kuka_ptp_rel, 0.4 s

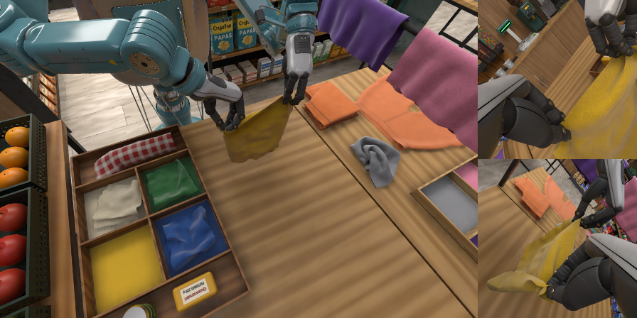R joints 94 9 -76 66 93 -64 -33, 577 53 1004, 13 -1 -99, 11 99 1, 0, tips 12 42 123, 17 53 125, 3 52 125. L joints 53 26 -14 108 39 -95 8, 579 219 1022, 15 -6 -99, -93 34 -16, 0, tips 14 -40 125, 21 -47 125, 4 -50 125. Torso joints 276. Base. Camera 884 -71 1379, -47 26 -85, 42 91 4

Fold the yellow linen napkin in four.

R: GRIP(0.1)
L: PTP_REL {A1 -0.01, A2 -0.22, A3 -0.26, A4 0.38, A5 -0.80, A6 -0.34, A7 0.89}
